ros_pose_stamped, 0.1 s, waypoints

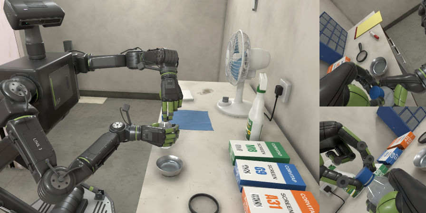R 567 -46 73, 75 66 -6, 66 -75 6, 0, tips 17 41 119, 20 55 122, 4 54 122, -12 58 122, -28 65 109. L 534 -76 134, 0 -1 -100, -20 98 -1, 17, tips 22 -30 124, 22 -64 126, 5 -58 124, -10 -43 56, -22 -42 51. Camera 593 -877 540, -10 90 -42, 99 11 1
right_pose: {position: {x: 0.5671, y: -0.0462, z: 0.0728}, orientation: {x: -0.674, y: -0.278, z: -0.648, w: 0.220}}
right_gripper: {position: 0.0000}
right_thumb: {thumb_x: 0.0172, thumb_y: 0.0414, thumb_z: 0.1194}
right_index: {index_x: 0.0203, index_y: 0.0554, index_z: 0.1223}
right_middle: {middle_x: 0.0042, middle_y: 0.0538, middle_z: 0.1216}
right_ring: {ring_x: -0.0123, ring_y: 0.0576, ring_z: 0.1217}
right_little: {little_x: -0.0276, little_y: 0.0646, little_z: 0.1090}
left_pose: {position: {x: 0.5344, y: -0.0760, z: 0.1340}, orientation: {x: -0.103, y: 0.995, z: -0.005, w: 0.002}}
left_gripper: {position: 0.0167}
left_thumb: {thumb_x: 0.0220, thumb_y: -0.0297, thumb_z: 0.1237}
left_index: {index_x: 0.0220, index_y: -0.0644, index_z: 0.1259}
left_middle: {middle_x: 0.0046, middle_y: -0.0584, middle_z: 0.1242}
left_ring: {ring_x: -0.0104, ring_y: -0.0426, ring_z: 0.0559}
left_little: {little_x: -0.0218, little_y: -0.0418, little_z: 0.0510}

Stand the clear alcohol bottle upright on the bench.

right_pose: {position: {x: 0.5671, y: -0.0460, z: 0.0715}, orientation: {x: -0.674, y: -0.287, z: -0.642, w: 0.226}}
right_thumb: {thumb_x: 0.0189, thumb_y: 0.0637, thumb_z: 0.1100}
right_index: {index_x: 0.0203, index_y: 0.0445, index_z: 0.1182}
right_middle: {middle_x: 0.0041, middle_y: 0.0547, middle_z: 0.1216}
right_ring: {ring_x: -0.0123, ring_y: 0.0585, ring_z: 0.1217}
right_little: {little_x: -0.0278, little_y: 0.0624, little_z: 0.1086}
left_pose: {position: {x: 0.5344, y: -0.0762, z: 0.1341}, orientation: {x: -0.099, y: 0.995, z: -0.003, w: 0.002}}
left_gripper: {position: 0.0018}
left_thumb: {thumb_x: 0.0137, thumb_y: -0.0557, thumb_z: 0.1138}
left_index: {index_x: 0.0210, index_y: -0.0474, index_z: 0.1199}
left_middle: {middle_x: 0.0056, middle_y: -0.0505, middle_z: 0.1203}
left_ring: {ring_x: -0.0097, ring_y: -0.0421, ring_z: 0.0561}
left_little: {little_x: -0.0210, little_y: -0.0408, little_z: 0.0518}
